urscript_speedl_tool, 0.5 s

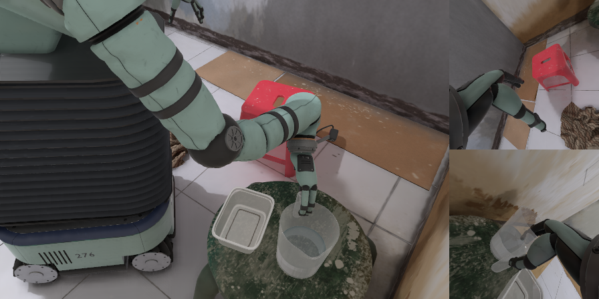R 182 628 467, -1 98 -20, -5 -20 -98, 43, tips 12 11 105, 17 66 105, 4 66 105. L -124 491 1098, -1 100 0, -99 -1 -12, 81, tips 13 10 103, 18 -89 104, 3 -89 105. Camera 984, 0 70 71, 100 -1 0

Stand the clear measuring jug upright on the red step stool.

speedl(in_tool([-0.002, -0.004, -0.059, 0.00, 0.00, 0.00]), a=5) # right
rq_move(168) # right
set_thumb([0.000, 0.000, 0.000]) # right
set_index([0.000, 0.000, 0.000]) # right
set_middle([0.000, 0.000, 0.000]) # right
speedl(in_tool([0.000, 0.000, 0.000, 0.00, 0.00, 0.00]), a=5) # left
rq_move(0) # left
set_thumb([0.000, 0.000, 0.000]) # left
set_index([0.000, 0.000, 0.000]) # left
set_middle([0.000, 0.000, 0.000]) # left
